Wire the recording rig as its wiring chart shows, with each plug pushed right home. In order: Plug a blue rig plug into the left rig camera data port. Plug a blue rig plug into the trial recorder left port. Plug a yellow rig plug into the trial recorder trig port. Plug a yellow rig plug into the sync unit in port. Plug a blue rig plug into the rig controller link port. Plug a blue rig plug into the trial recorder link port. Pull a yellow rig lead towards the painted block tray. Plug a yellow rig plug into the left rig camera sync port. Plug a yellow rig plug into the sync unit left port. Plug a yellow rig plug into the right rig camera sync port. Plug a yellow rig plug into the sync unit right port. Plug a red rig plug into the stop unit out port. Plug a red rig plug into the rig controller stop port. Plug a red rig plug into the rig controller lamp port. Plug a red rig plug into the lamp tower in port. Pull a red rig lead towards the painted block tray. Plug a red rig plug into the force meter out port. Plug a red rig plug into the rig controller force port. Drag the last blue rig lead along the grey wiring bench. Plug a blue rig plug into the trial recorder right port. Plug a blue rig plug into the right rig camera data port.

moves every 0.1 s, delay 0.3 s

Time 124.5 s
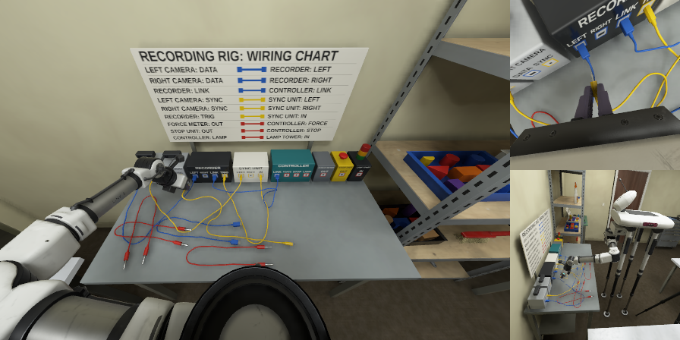C546 R424647369509592539597500478010e412570258 E500546

R483511517500493501500e503509516
R492508515e503507514
R497505510e502505508
Re501502503
hold
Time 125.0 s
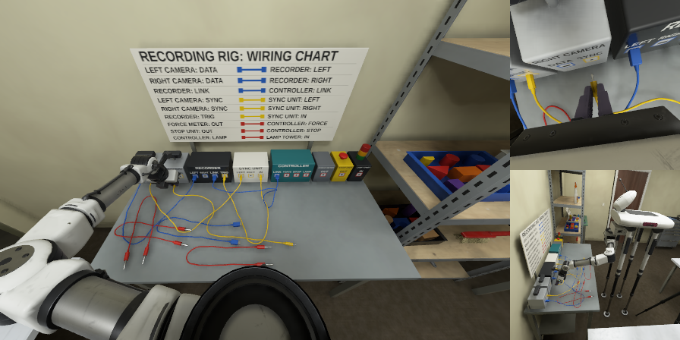C546 R410653378500592540600500500010e413574267 E500546

hold
hold
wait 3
R502500502
R504500505
R505500506
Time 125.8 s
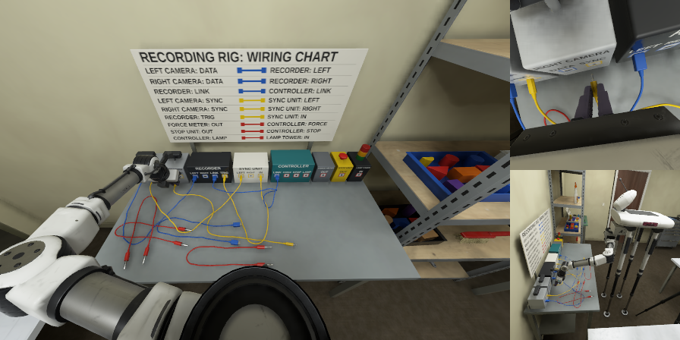C546 R409654380500592540600500500010e414575269 E500546

R505499506
R503499506
R501499505
R500500504
R500500505
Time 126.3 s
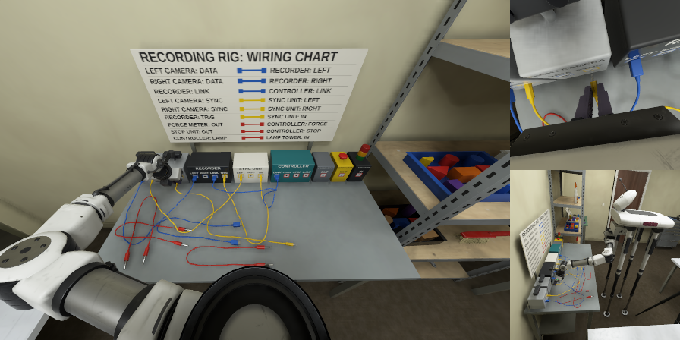C546 R411654382500592540600500500010e414576271 E500546

R500500506
R501500507
R500501509
R500501510
R500501510
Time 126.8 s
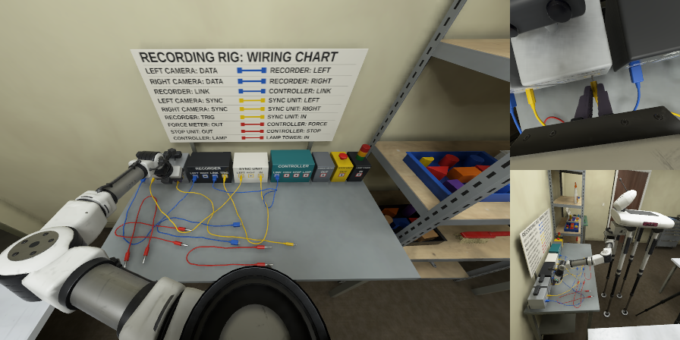C546 R411654385500592539600500500010e415576274 E500546

R500500512e503498510
R500500512
hold
R501500504
R501500502
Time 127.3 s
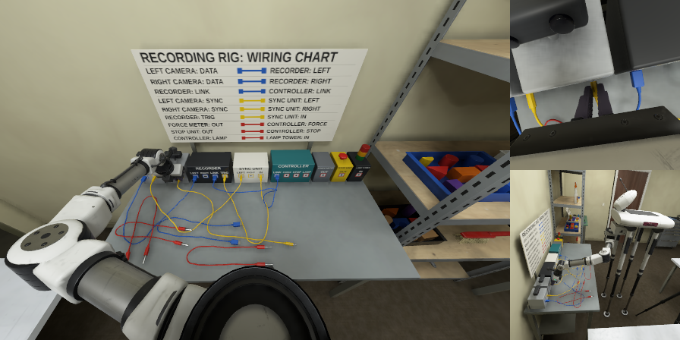C546 R411654388500593538600500500010e416576278 E500546

R501500501
hold
hold
R501500502500501500518
hold
